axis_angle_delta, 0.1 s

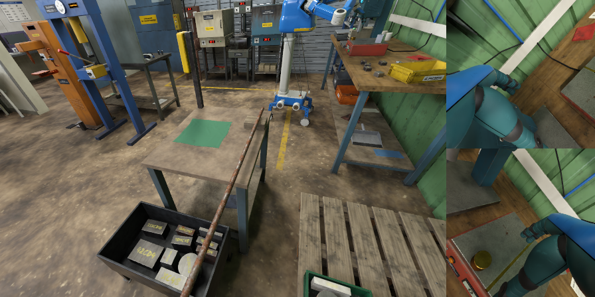R 513 -43 1114, 0 0 -100, 91 41 0, 96, tips 15 -12 123, 21 106 124, 4 106 125. L 590 164 1275, 0 0 -100, -100 0 0, 96, tips 15 12 123, 21 -106 124, 4 -106 125. Base. Camera 368 -2579 1364, -41 68 -61, 89 46 -8

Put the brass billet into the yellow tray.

right position: -0.1 2.5 -3.3; rotation: -0.22 -0.63 0.74 0.8
left position: 0.0 0.0 0.0; rotation: -0.05 -1.00 0.04 0.1
base: 0.0 0.0 0.0
